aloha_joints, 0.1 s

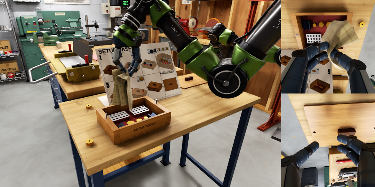R joints -14 21 87 -41 -93 -77, 665 -155 107, 39 7 -92, -4 100 6, 36, tips 0 -27 145, 12 26 146, -12 26 146. L joints 29 20 115 -32 -105 -142, 475 500 232, 2 0 -100, 12 99 0, 0, tips 0 8 146, 12 -6 147, -12 -6 147. Torso joints 705. Base. Camera -70 795 427, 77 -49 -41, -54 -84 0
[0.501, 0.341, 2.001, -0.563, -1.832, -2.473, 0.00, 0.000, 0.008, 0.146, 0.012, -0.006, 0.147, -0.012, -0.006, 0.147, -0.239, 0.363, 1.516, -0.708, -1.624, -1.348, 0.29, 0.000, -0.027, 0.145, 0.012, 0.026, 0.146, -0.012, 0.026, 0.146, 0.705, 0.000, 0.000, 0.000]

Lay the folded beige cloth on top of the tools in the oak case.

[0.560, 0.416, 1.860, -0.582, -1.799, -2.420, 0.00, 0.000, -0.002, 0.142, 0.012, 0.001, 0.143, -0.012, 0.002, 0.144, -0.260, 0.407, 1.444, -0.696, -1.426, -1.740, 0.29, 0.000, -0.028, 0.145, 0.012, 0.027, 0.146, -0.012, 0.026, 0.147, 0.705, 0.000, 0.000, 0.000]
